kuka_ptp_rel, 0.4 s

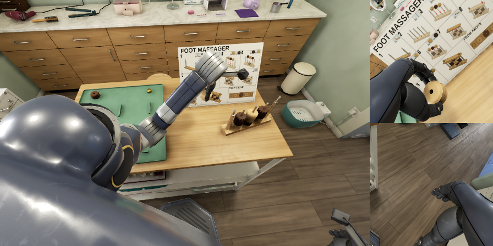R joints 35 -10 0 136 0 -100 0, 276 -329 939, -17 12 -98, 80 -56 -21, 96, tips 15 -12 123, 21 106 124, 4 106 125, -13 107 122, -28 104 102. L joints 22 43 -38 104 0 -111 43, 525 215 1049, 0 0 -100, -87 -49 0, 41, tips 15 -19 124, 24 -75 125, 7 -75 125, -10 -43 56, -22 -42 51. Torso joints 647. Base. Head 33 56. Camera 92 40 1497, 47 31 -83, 55 -83 0

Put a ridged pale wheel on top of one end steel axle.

R: PTP_REL {A1 0.00, A2 -0.06, A3 0.00, A4 0.04, A5 0.00, A6 0.03, A7 -0.01}
L: PTP_REL {A1 -12.44, A2 8.87, A3 -0.48, A4 -10.99, A5 2.98, A6 1.08, A7 5.16}
L: GRIP(26.4)
